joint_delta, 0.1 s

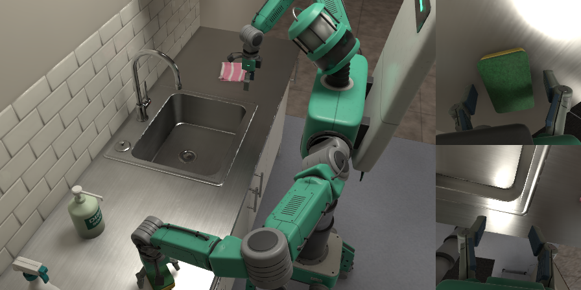R joints 151 31 24 127 -54 -49 52, 388 -269 153, 0 0 -100, -1 -100 0, 70. L joints 133 77 28 96 -83 -69 -29, 427 600 21, 0 0 -100, -68 -74 0, 100. Torso joints 369. Base. Camera 65 1112 1124, 23 -69 -69, -95 -31 -1

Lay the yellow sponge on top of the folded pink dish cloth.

R500501500500500499499500 L502500495502498507502460 B500500500
